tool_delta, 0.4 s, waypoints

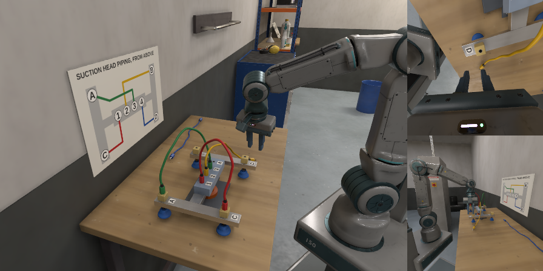R 174 415 726, 13 96 24, -86 -1 52, 27. Base. Camera 525, 0 46 89, 100 0 0

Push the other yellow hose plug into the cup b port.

R472527562510486528500 B500500500
